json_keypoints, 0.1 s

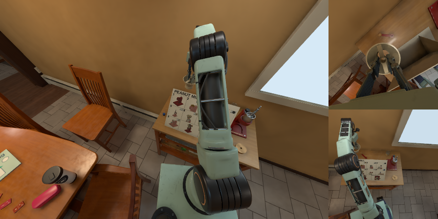R 669 10 280, 0 0 -100, -66 -75 0, 25. Base. Head 5 52. Camera -5 142 765, 61 5 -79, 9 -100 0
{"arm": {"points": [668.6, 9.9, 400.0, 684.0, 26.8, 280.1, 654.4, -6.7, 279.9]}, "base": [0.0, 0.0, 0.000], "head": [0.088, 0.907]}

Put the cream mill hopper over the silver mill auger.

{"arm": {"points": [652.5, -11.6, 432.0, 665.4, 0.7, 312.0, 638.7, -23.8, 312.1]}}
